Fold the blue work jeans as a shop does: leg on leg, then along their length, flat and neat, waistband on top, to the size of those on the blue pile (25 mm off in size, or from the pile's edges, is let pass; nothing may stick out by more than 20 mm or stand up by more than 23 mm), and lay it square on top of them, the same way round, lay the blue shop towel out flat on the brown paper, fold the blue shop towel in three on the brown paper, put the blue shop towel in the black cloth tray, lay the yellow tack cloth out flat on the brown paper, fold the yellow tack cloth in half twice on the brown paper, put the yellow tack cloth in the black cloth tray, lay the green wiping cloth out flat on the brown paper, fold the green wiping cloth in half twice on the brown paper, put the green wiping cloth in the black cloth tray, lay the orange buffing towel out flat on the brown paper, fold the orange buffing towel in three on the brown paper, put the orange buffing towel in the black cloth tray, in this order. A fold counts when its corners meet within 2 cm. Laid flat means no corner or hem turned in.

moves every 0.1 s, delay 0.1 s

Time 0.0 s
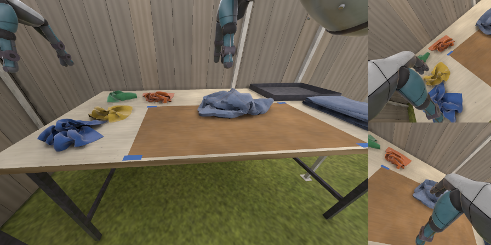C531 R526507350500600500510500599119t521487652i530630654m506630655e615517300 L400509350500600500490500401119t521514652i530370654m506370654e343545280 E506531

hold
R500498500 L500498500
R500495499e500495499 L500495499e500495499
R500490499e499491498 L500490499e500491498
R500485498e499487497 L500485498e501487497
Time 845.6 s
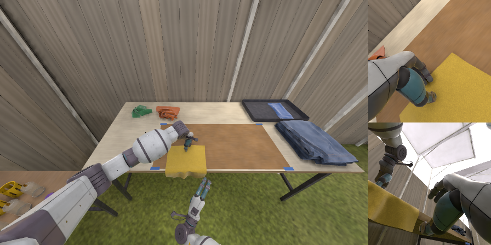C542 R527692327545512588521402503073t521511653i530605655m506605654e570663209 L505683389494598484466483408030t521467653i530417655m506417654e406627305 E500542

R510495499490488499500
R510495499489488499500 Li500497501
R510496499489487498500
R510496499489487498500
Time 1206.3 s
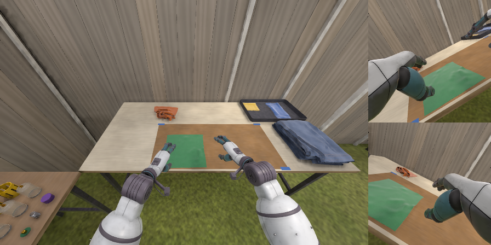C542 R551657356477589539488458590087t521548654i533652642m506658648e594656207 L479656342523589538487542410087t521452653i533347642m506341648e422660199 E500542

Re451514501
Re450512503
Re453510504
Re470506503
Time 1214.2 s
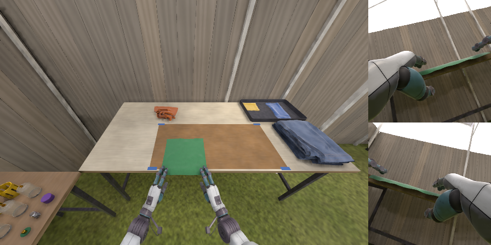C542 R527702334462552577500417556087t521548654i533652642m506658648e596650187 L469702334539552576500583444088t521452653i533347642m506341648e414653181 E500542

R506492509 L494492509
R505492509 L495492509
R504492509 L496492509
R503493510 L497492510
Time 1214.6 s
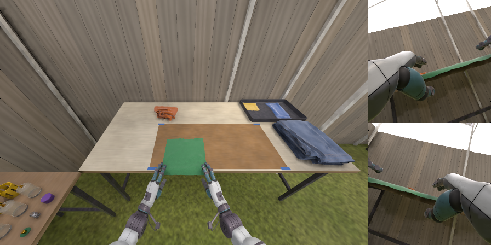C542 R529699338461552577500417556087t521548654i533652642m506658648e597650189 L466699338539552576500583444088t521452653i533347642m506341648e412653183 E500542

R502493512 L499493511
R501493512 L500493511
R500491507 L500490507
R499488502 L500488502
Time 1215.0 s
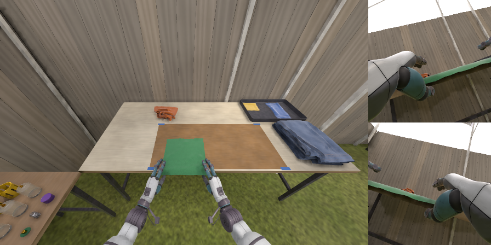C542 R530695343461552577500417556087t521548654i533652642m506658648e597651191 L466695342539552576500583444088t521452653i533347642m506341648e411654186 E500542

R499486499 L500486499
R500486499 L500486499
R500486499 L500487499
R500488498 L500489498
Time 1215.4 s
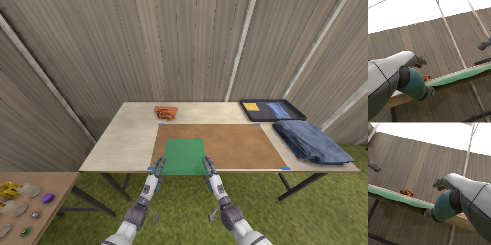C542 R530690343462552577500417556087t521548654i533652642m506658648e597651190 L466690343539552576500583444088t521452653i533347642m506341648e410653185 E500542

R500492498 L500493498
hold
hold
hold
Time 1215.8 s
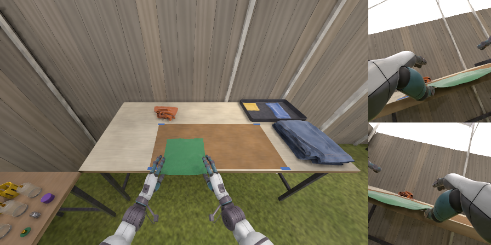C542 R530686342462552577500417556087t521548654i533652642m506658648e597650188 L466686342539552576500583444088t521452653i533347642m506341648e410652183 E500542

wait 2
Li499508505m500509503
Li498512507m499514506
Li498513506m499514505
Li500513506m498514504
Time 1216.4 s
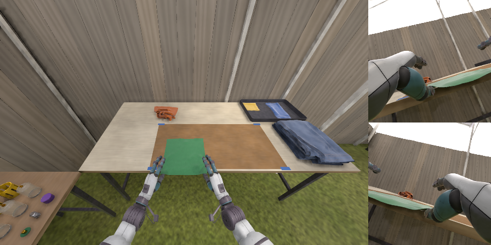C542 R530686342461551577500417556087t521548654i533652642m506658648e597650188 L466686342539552576500583444080t521452653i532354646m506349651e410652183 E500542

Li503513505m497514504
Li503513505m498514503
Li501514504m499514503
Lt500498499i500514503m500514502
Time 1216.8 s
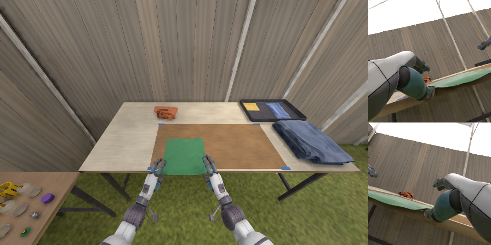C542 R530686342461551577500417556087t521548654i533652642m506658648e597650188 L466686342539552576500583444061t522452653i533375655m503367656e410652183 E500542

Li499514502m500514501
Li499514502m500514501
Li499514501m501514500
Li499514500m501514499
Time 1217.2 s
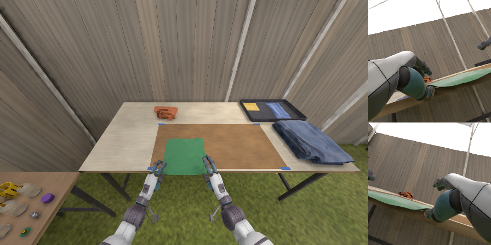C542 R530686342461551577500417556087t521548654i533652642m506658648e597650188 L466686342539552576500583444042t522450652i533392658m503384658e410652183 E500542

Ri499492505m500491504 Li499514500m501514499
Ri498487507m499486506 Li499514499m501513498
Ri499487507m499486506 Lt500501501i499514499m501512499
Ri500487506m498486505 Li499514498m500511499
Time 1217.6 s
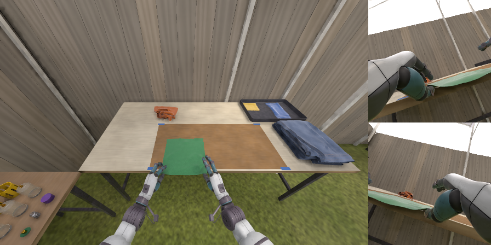C542 R530686342461551577500417556080t521548654i532646646m506651652e597650188 L466686342539552576500583444024t522450652i531410659m504402657e410652183 E500542

Ri503487505m497486504 Lt500501501i499514497m500510499
Ri503486505m498486503 Lt500501501i499514497m500510499
Ri501486504m499486502 Lt500501500i499511496m501510498
Rt500501499i500486503m500486502 Li500508497m501510498
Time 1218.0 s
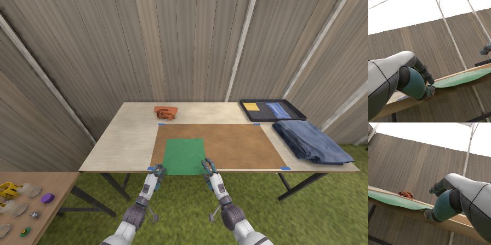C542 R530686342461551577500417556061t521548654i533625655m503633657e597650188 L466686342539552576500583444010t521451653i530427656m505415656e410652183 E500542

Ri499486502m500486501 Li500505498m501510498
Rt500501499i499486502m501486501 Li500504498m500510498
Ri499486501m501486500 Lm500510497
Rt500501500i499486500m501486499 Lm500509497
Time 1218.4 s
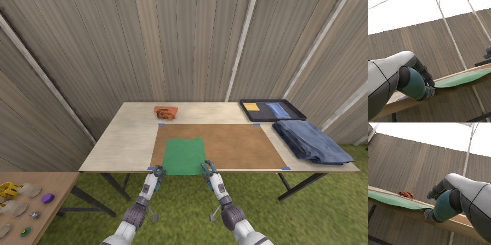C542 R530686342461551577500417556040t521549653i532603659m503615659e597650188 L466686342539552576500583444002t521453653i530435653m506427653e410652183 E500542

Ri499486500m500486499
Rt501500500i499486499m500486498
Rt500499500i499486498m501487498
R500500499i499491499m501488498
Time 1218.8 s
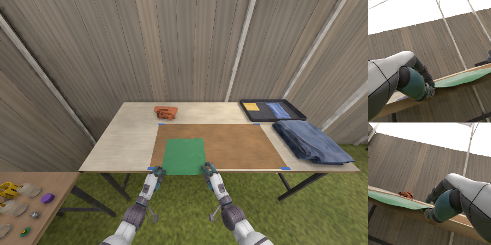C542 R530686342461551577500417556022t522550653i531587659m504598658e597650188 L466686342539552576500583444000t521453653i530435652m506436651e410652183 E500542

Ri500493498m501489498
Rt500499501i500496499m500490499
Ri500499499m500490498 Lm501501500
Ri500496498m501490498
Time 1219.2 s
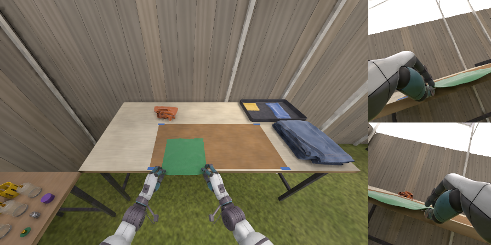C542 R530686342462551577500417556010t521548653i531575657m505583655e597650188 L466686342539552576500583444000t521453653i530435652m506436651e410652183 E500542

Rm501490497
Ri500494498m501490498 Lm500501499
Ri499494497m500490497 Lm499502499
Ri499494498m500492498
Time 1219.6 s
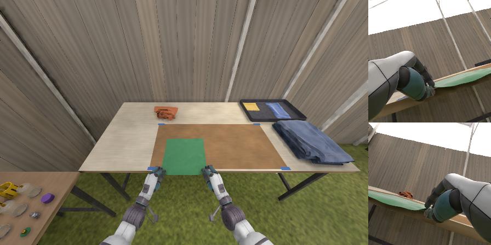C542 R530686342461551577500417556003t521548654i530570655m506571653e597650188 L466686342539552576500583444000t521453653i530435652m507437651e410652183 E500542

Ri499495498 Lm500501500
Ri500496498 Lm500499500
hold
hold
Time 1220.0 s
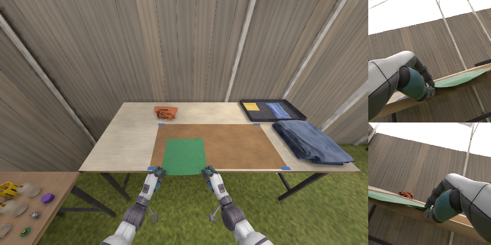C542 R530686342461551577500417556000t521546654i529565653m506564651e597650188 L466686342539552576500583444000t521453653i530436652m506438650e410652183 E500542

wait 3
Rt500505499i500504502m500504503 Lt500498500i500495502m500494504
Rt500508499i500501502m500501503 Lt500495500i500498502m500497504
Lm500498504
Rt500506499i500496500m500497501 Lt500495500i500503501m500502502
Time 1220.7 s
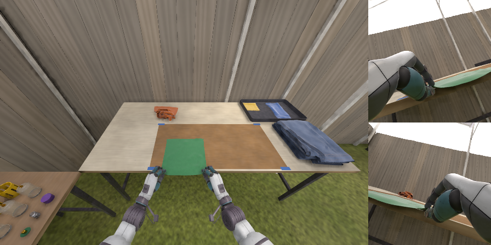C542 R530686342462551577500417556000t521549654i530568654m506566653e597650188 L466686342539552576500583444000t521452653i530432654m506433653e410652183 E500542

Rt500506499i500494499m500496500 Lt500494499i500505500m500504500
Rt500503499i500494499m500495500 Li500506500m500505500
Rm500499500 Lt501497499i500504499m500501499
Rt502515495i499492497m500496498 Lt502491497i499507497m500503498
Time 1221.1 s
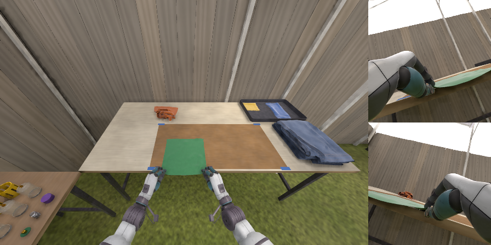C542 R530686342462551577500417556000t521549655i530566655m506564655e597650188 L466686342539552576500583444000t520450654i530433656m506435655e410652183 E500542

Rt503525491i499486494m501493496 Lt502490497m500503498
R499499501t504532487i499482492m501491495 L500498501
R500494501t504530488 L500493502i500507498
R500488502499500500500 L500487503499500500500t502491498
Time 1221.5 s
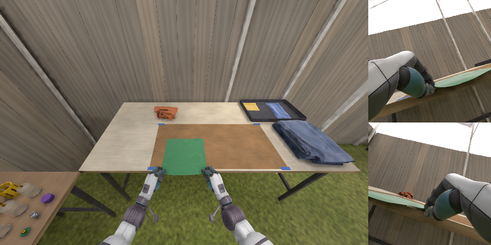C542 R530686342462551577500417556000t521551654i531565655m506564654e597650188 L466686342539552576500583444000t520449654i530433655m505435655e409652183 E500542

R500484503498500500500i497483492 L499484504t502490497i500508497m501504498
R500484504 L499484504498500500500t502489497i499508497
R500485505498500500500 L500484504498500500500t502488496i499509497m501505498
R500485506497500500500 L500485505498500500500t502487496
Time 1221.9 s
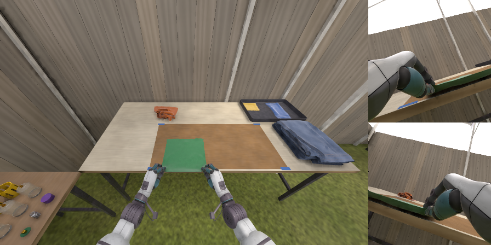C542 R530680343462553575500418558000t521552653i533564655m506563654e595650186 L466680344539553575500582442000t521449654i530434655m506435655e408652183 E500542

R500485505497500500500 L500485506497500500500t502486496i500510497
R500484505498500500500 L500484506497500500500t502485495i500511496
R500484506498500501500 L500485505497500500500t502484494m500506497
R500485506497500501500 L501485505498500500500t502483494i499512495
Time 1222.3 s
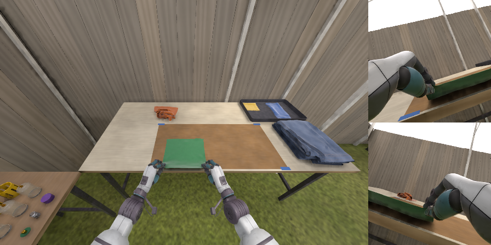C542 R530674346462556573500421561000t521552653i533564655m506563654e592651185 L466673346539556573500579439000t521449654i531434656m506435655e407652185 E500542

R501485506497500500500 L501485506498500500500t502482494
R500486505498500500500 L500486505498500500500t502481493i498513495m501506497
R500492503499500500500 L500492503t502481493
R500498501 Lt502480493i498514495m501507497
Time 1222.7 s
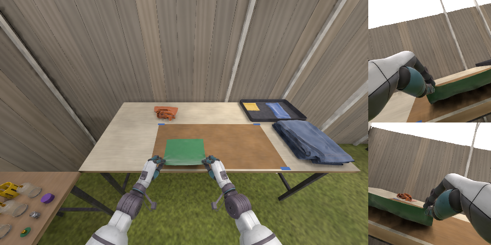C542 R530667348461559571500423564000t521552653i533564655m506563654e588653186 L466667348539559571500577436000t521448654i531434655m506436655e406652187 E500542

R500500500 L500500500t502479492i499515494
Lt503479492
Lt503478492
Lt503478491i499516493m500507496
Lt503477491
hold
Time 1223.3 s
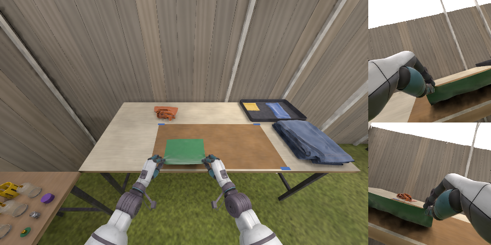C542 R530667348461559571500423564000t521552653i533564655m506563654e587653186 L466666349539559571500577436000t521448654i530434655m505436655e406653187 E500542

Lt503477491i499517493
Lt503476490m501508496
hold
L500500500499500500500t503475490i499518493
hold
Li498518492
Lt503474489i497518492
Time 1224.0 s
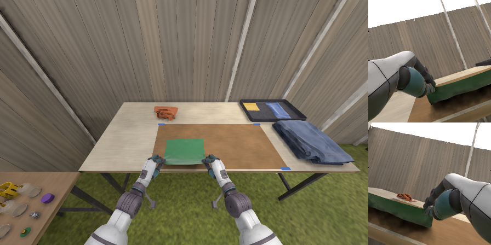C542 R530667348461559571500423564000t521552653i533564655m506563654e587653186 L466667349539560570500576435000t522447654i532435655m505437654e406653187 E500542

Lm502508496
Lt503474489i498519492
Lt503473489
hold
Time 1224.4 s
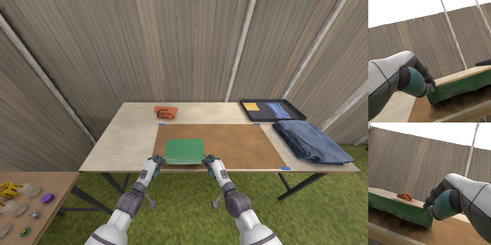C542 R530667348461559571500423564000t521552653i533564655m506563654e587653186 L466666349539560570500576435000t521447653i531434655m506437654e406653187 E500542

hold
hold
hold
hold
R500488504499500500500 L500488504499500500500
